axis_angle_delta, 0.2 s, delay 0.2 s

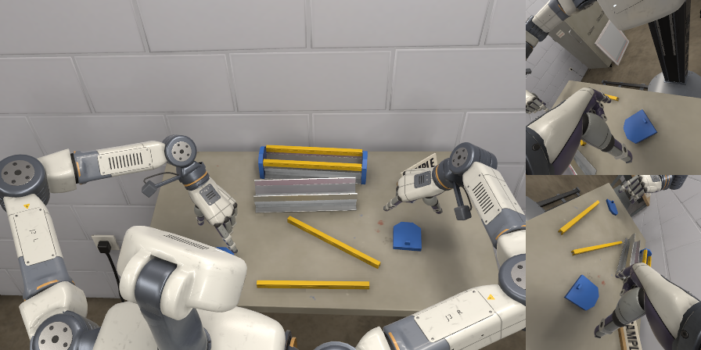R 579 -365 93, 25 -3 -97, -1 100 -4, 72, tips 15 -12 123, 15 106 124, 6 44 74, -10 40 66, -22 39 60. L 448 75 103, 0 0 -100, 59 81 0, 72, tips 15 12 123, 15 -105 124, 6 -43 75, -10 -40 66, -21 -39 60. Camera -312 -242 1155, 66 17 -73, 16 -98 -8

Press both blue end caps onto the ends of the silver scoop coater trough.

right position: -0.4 0.4 1.0; rotation: 0.67 0.74 -0.01 2.9; gripper: 7.1; thumb: 0.0 0.0 0.0; index: 0.0 0.0 0.0; middle: 0.0 0.0 0.1; ring: -0.1 0.0 0.1; little: 0.1 0.0 0.0
left position: 0.0 0.0 0.0; gripper: 7.2; thumb: 0.0 0.0 0.0; index: 0.0 0.0 0.1; middle: 0.0 -0.1 0.0; ring: 0.0 0.0 0.1; little: 0.0 0.0 0.0
